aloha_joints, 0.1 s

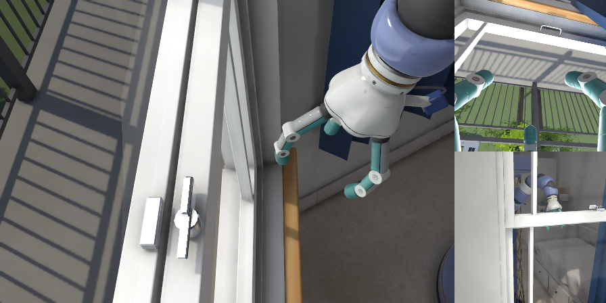R joints -68 19 35 18 37 -39 -37, 803 180 1337, 37 7 -93, 28 94 19, 95, tips 0 -58 147, 47 27 147, -47 27 147. Torso joints 836. Camera 854 502 1844, 12 -54 -83, -99 -5 -11
[-1.191, 0.333, 0.613, 0.316, 0.641, -0.689, -0.646, 0.67, 0.000, -0.058, 0.147, 0.047, 0.027, 0.147, -0.047, 0.027, 0.147, 0.836]

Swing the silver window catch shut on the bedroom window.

[-1.223, 0.372, 0.565, 0.311, 0.434, -0.679, -0.622, 0.69, 0.000, -0.060, 0.147, 0.052, 0.030, 0.147, -0.052, 0.030, 0.147, 0.836]
